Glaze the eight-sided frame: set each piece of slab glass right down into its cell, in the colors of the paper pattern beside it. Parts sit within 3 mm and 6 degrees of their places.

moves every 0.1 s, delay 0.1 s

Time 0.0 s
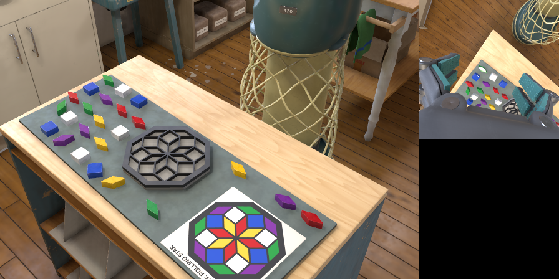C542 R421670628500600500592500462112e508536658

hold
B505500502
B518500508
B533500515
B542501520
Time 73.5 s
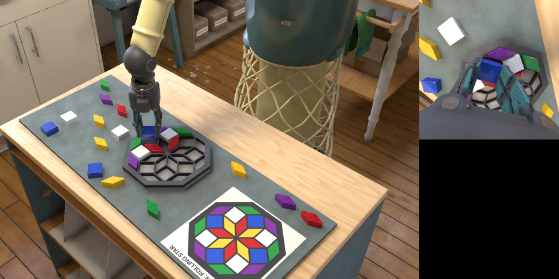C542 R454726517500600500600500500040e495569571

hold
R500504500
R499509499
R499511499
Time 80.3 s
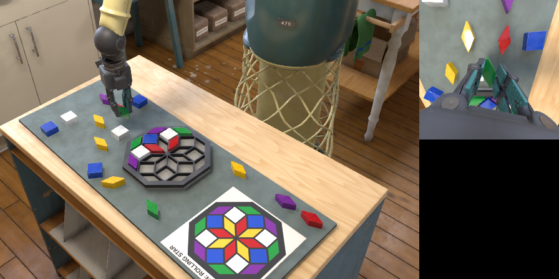C542 R431724541500600501588500548027e468564591

R522500451500494500500e517511474
R522499451500493500500e515512476
R522499452499493500500
R521500452499494500500
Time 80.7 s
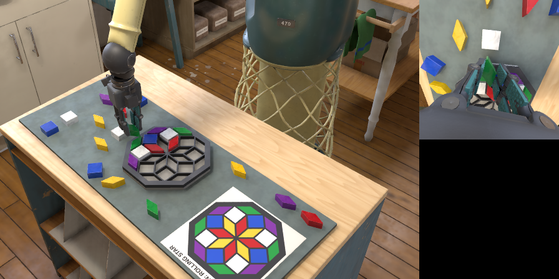C542 R442724517500600501582499558027e475569580

R521500451499494500500
R522500451499494500500
R522500451499494500500
R521501453499494500500
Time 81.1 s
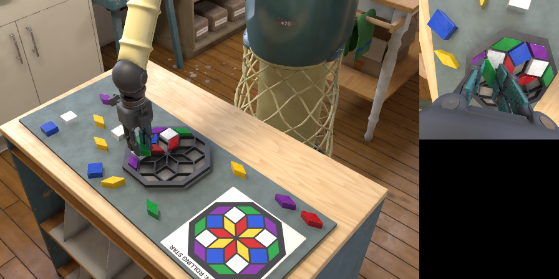C542 R451725495500600501576500565027e481576570

R517503462499494500500
R512503473499495500500
R506501487
R502500497
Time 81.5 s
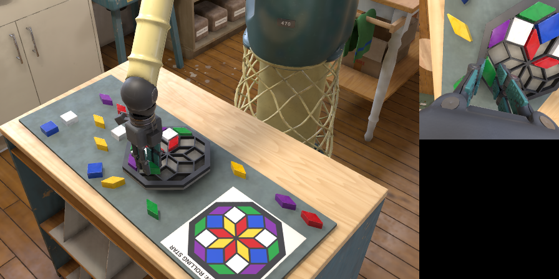C542 R458726480500600500570500571027e485583562

hold
hold
R500505500
R500510500
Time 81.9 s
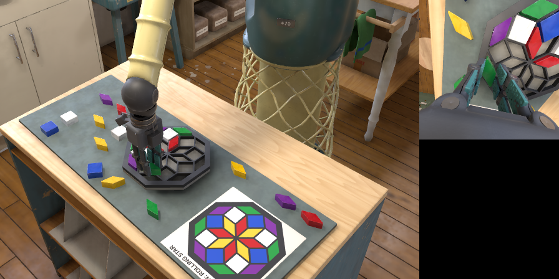C542 R458726480500600500571500571027e485584561

R500512500
R500510500
R500509500
R500508500e501506495
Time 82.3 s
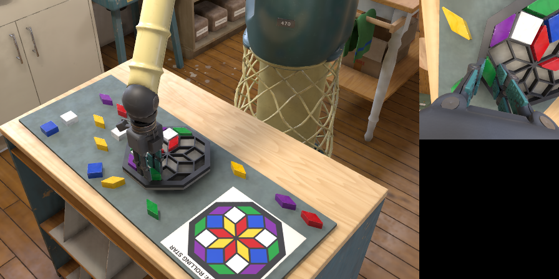C542 R458731480500600500571500571027e484586559

R500507500e502504496
R501505501
hold
hold
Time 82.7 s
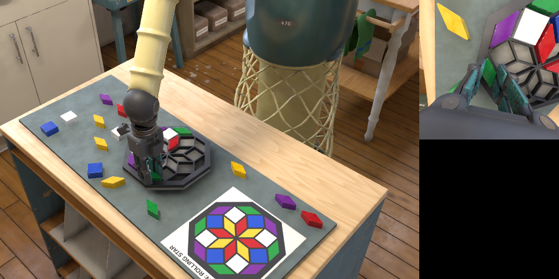C542 R458734480500600500571500571027e485588558

R500500500
hold
R500500500500500500514
R500500500500500500508
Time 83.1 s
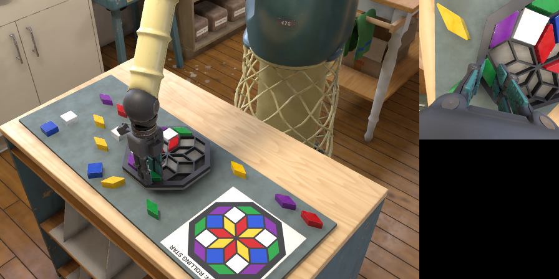C542 R458734480500600500571500571027e485588558

hold
hold
R501499500
R501494500
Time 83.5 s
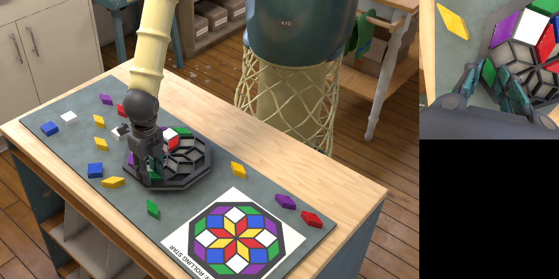C542 R458734480500600500571500571035e484588557

R500489498500499500500
R501485489500497500500
R503485476500496500507
R506493460500494500500
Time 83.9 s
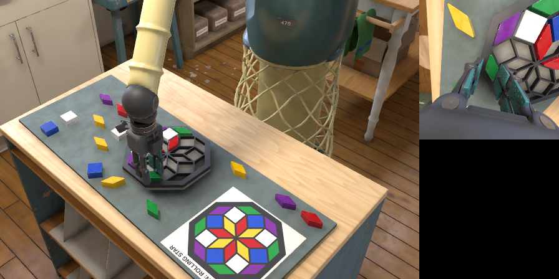C542 R459729476500600500569500573035e485587558

R507502450500492500500
R506507453500492500500
R505507462500493500500
R504504479
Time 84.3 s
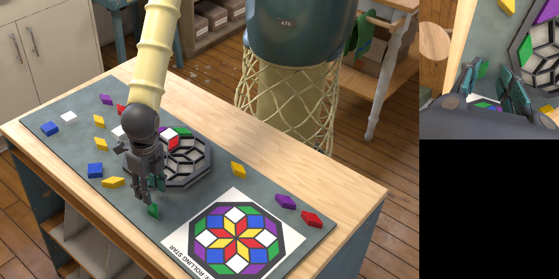C542 R461729457500600501560499580042e485598551

R502501494499499500500
R500499500
hold
R500501500
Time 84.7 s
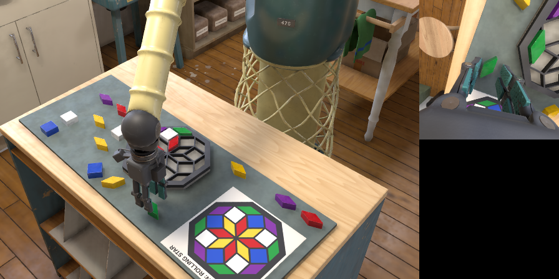C542 R462730454500600500558500581042e485603548

R500507499
R500513500
R500515500
R500511500
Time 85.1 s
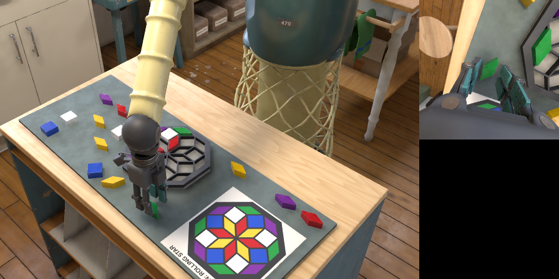C542 R462734453500600500558500581042e485605547

R500505500
R500502501
hold
hold
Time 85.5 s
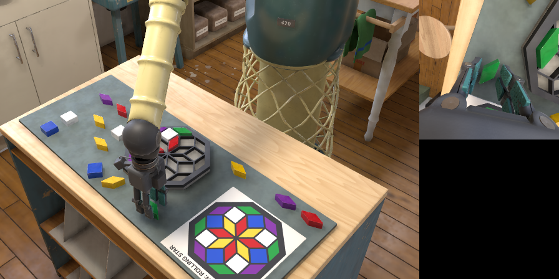C542 R462736453500600500558500581042e485607546

R501500500500500500478
hold
hold
hold
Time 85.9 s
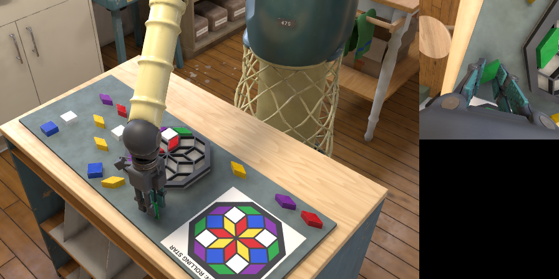C542 R462736453500600500558500581026e485607546

R500498500
R500493500
R500486500500501500504e506491503
R503479504500504500500e510484506
R508475509500508500500e511478509
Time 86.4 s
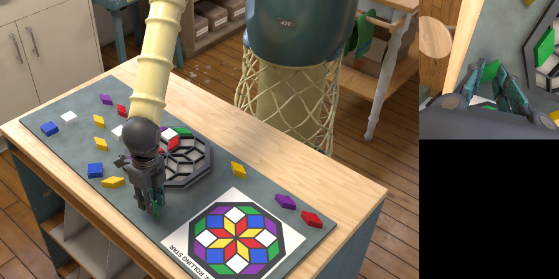C542 R462734453500600500559500581027e486605547

R512479515500512500500e514476510
R514485519501515500500e518476509
R518493523501517500500e521478508
R520497526501517500500e522479509
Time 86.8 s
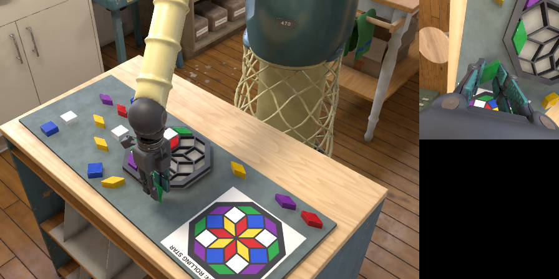C542 R466725459500600500572500569027e492594551

R521500528501517500500e523481509
R521499528500517500500e523481509
R521499527500516500500e523482509
R521499527501516500500
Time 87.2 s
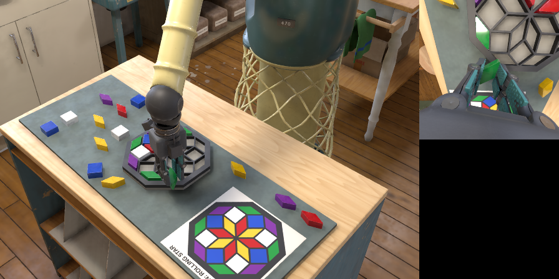C542 R474725470500600500586500551027e502585555

R521499528501517500500
R521499528501517500500
R521500528501516500500
R520502526501516500500
